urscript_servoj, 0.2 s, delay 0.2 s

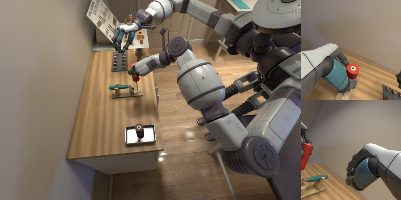R joints 135 75 -93 109 -96 14 -159, 825 -297 1071, 53 46 -72, 69 26 67, 15, tips 22 41 152, 33 75 153, 9 77 153. L joints 125 29 -72 114 46 -84 123, 786 -99 1071, 32 -61 -72, -89 -46 0, 17, tips 22 -32 153, 23 -83 154, 9 -56 79. Torso joints 280. Base. Camera 856 422 1556, -15 -55 -82, -96 29 -2
servoj([2.3602, 1.3108, -1.6239, 1.9093, -1.6758, 0.2512, -2.7827]) # right
rq_move(223) # right
set_thumb([0.022, 0.041, 0.152]) # right
set_index([0.033, 0.075, 0.153]) # right
set_middle([0.009, 0.077, 0.153]) # right
servoj([2.1792, 0.5105, -1.2548, 1.9810, 0.7987, -1.4628, 2.1405]) # left
rq_move(219) # left
set_thumb([0.022, -0.032, 0.153]) # left
set_index([0.023, -0.083, 0.154]) # left
set_middle([0.009, -0.056, 0.079]) # left
set_torso([0.280])
set_base([0.000, 0.000, 0.0000])

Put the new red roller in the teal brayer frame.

servoj([2.3603, 1.3110, -1.6238, 1.9099, -1.6770, 0.2514, -2.7816]) # right
rq_move(254) # right
set_thumb([0.023, 0.061, 0.145]) # right
set_index([0.031, 0.065, 0.150]) # right
set_middle([0.009, 0.064, 0.148]) # right
servoj([2.1302, 0.5221, -1.2935, 2.0032, 0.7353, -1.4328, 2.1700]) # left
rq_move(251) # left
set_thumb([0.025, -0.057, 0.146]) # left
set_index([0.026, -0.058, 0.146]) # left
set_middle([0.009, -0.055, 0.079]) # left
set_base([0.000, 0.000, 0.0002])
